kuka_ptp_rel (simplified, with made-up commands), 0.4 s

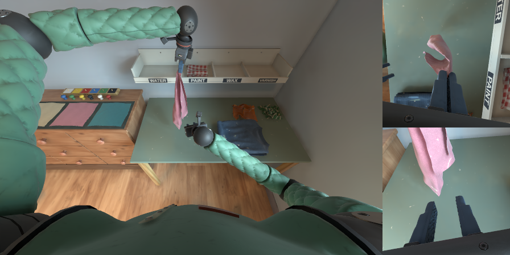R joints 20 28 -53 133 -3 -79 45, 607 0 1036, 77 25 -59, 31 -95 0, 30. L joints 99 30 -94 103 87 -96 152, 778 55 1280, 13 18 -98, 98 -18 10, 2. Torso joints 869. Base. Head 0 52. Camera 139 0 1620, 61 0 -79, 0 -100 0

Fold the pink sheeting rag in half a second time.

L: PTP_REL {A1 0.44, A2 -1.57, A3 -0.96, A4 -1.49, A5 0.69, A6 -2.92, A7 -0.46}
L: GRIP(0.0)
